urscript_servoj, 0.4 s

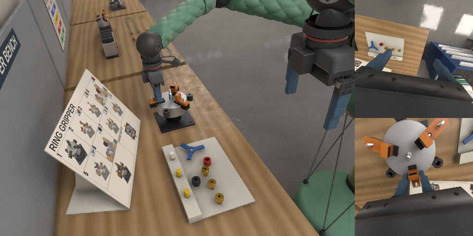R joints 108 39 -107 87 -76 85 -137, 883 -227 126, 0 0 -100, -4 100 0, 30. L joints 140 54 -115 109 121 -97 51, 655 301 375, 0 0 -100, 0 100 0, 110. Torso joints 551. Camera 964 657 686, -13 -78 -61, -97 24 -10
servoj([1.8848, 0.6812, -1.8758, 1.5167, -1.3286, 1.4768, -2.3966]) # right
rq_move(186) # right
servoj([2.4380, 0.9434, -1.9985, 1.8976, 2.1147, -1.7016, 0.8827]) # left
rq_move(0) # left
set_torso([0.551])

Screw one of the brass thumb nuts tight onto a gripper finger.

servoj([1.9305, 0.6683, -1.8685, 1.5035, -1.2924, 1.5171, -2.4023]) # right
servoj([2.4388, 0.9432, -1.9980, 1.8968, 2.1154, -1.7025, 0.8824]) # left
